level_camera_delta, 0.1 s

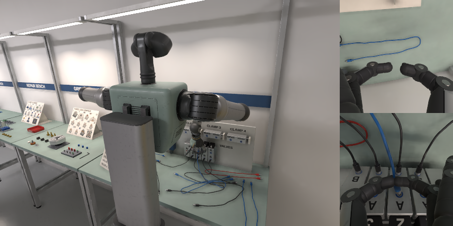R 166 691 1166, 10 97 23, -93 1 36, 0, tips 0 -10 130, 23 87 142, 0 3 129, -23 78 145. L -343 590 1380, 5 100 4, -67 0 75, 11, tips 0 15 129, 23 -101 130, 0 -14 131, -23 -101 130. Base. Camera 793, -2 31 95, 100 5 0

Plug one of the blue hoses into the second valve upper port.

R501499504500500500500t500513490i500502498m500484489r500500500 L500500500500500500501t500501500i500498499m500500500r500498499 B500500500
